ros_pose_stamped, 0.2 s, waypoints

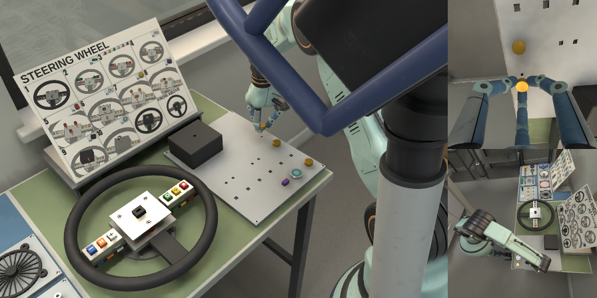R 482 -266 49, 0 0 -100, 64 76 0, 19, tips 0 -18 146, 15 8 146, -15 8 147. Base. Camera -85 494 823, 51 -53 -68, -75 -66 -5
pose: {position: {x: 0.4821, y: -0.2661, z: 0.0486}, orientation: {x: -0.343, y: -0.939, z: 0.001, w: 0.001}}
gripper: {position: 0.0189}
thumb: {thumb_x: 0.0000, thumb_y: -0.0180, thumb_z: 0.1462}
index: {index_x: 0.0151, index_y: 0.0082, index_z: 0.1463}
middle: {middle_x: -0.0149, middle_y: 0.0084, middle_z: 0.1467}
base: {forward: 0.0000, left: 0.0000, turn_left: 0.000}

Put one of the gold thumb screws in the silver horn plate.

pose: {position: {x: 0.4823, y: -0.2597, z: 0.0854}, orientation: {x: -0.344, y: -0.939, z: 0.002, w: 0.000}}
gripper: {position: 0.0043}
thumb: {thumb_x: 0.0000, thumb_y: -0.0097, thumb_z: 0.1427}
index: {index_x: 0.0039, index_y: 0.0020, index_z: 0.1409}
middle: {middle_x: -0.0037, middle_y: 0.0022, middle_z: 0.1413}
base: {forward: 0.0000, left: 0.0003, turn_left: 0.000}
